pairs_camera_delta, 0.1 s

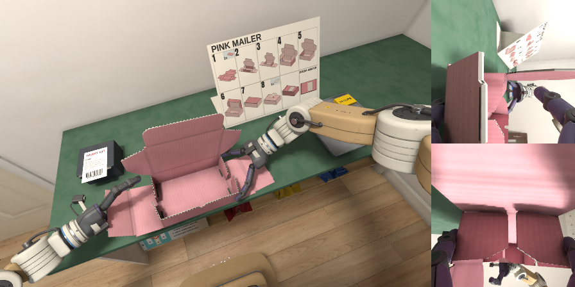R 31 98 620, -74 59 33, 38 76 -53, 126, tips 0 -66 149, 0 85 139. L -211 127 538, 69 -50 52, 12 -63 -76, 100, tips 0 50 146, 0 -66 143. Base. Camera 610, -7 -56 -83

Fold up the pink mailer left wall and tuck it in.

R: position x=-6 y=+6 z=+1 rotation rx=-0.7 ry=+0.3 rz=-0.1 grip=-7 thumb thumb_x=+0 thumb_y=+29 thumb_z=+4 index index_x=+0 index_y=-49 index_z=+11 | L: position x=+10 y=-5 z=-2 rotation rx=+1.9 ry=+1.6 rz=-1.4 grip=-42 index index_x=+0 index_y=+43 index_z=+1
